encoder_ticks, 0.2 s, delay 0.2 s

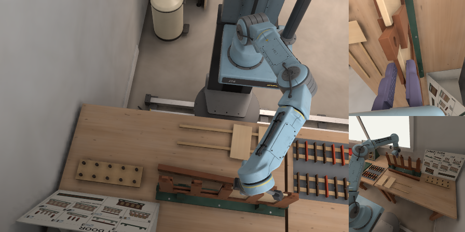R joints -22 61 -61 57 18 103 32, 713 -4 244, -1 1 -100, 100 0 -1, 16. Torso joints 592. Base. Camera 941 -181 1287, -40 -8 -91, -14 99 -2
1794,2744,1351,2701,2258,3220,2416,16,592,0,0,2048

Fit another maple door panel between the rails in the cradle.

1809,2733,1355,2659,2224,3265,2414,16,592,0,0,2048
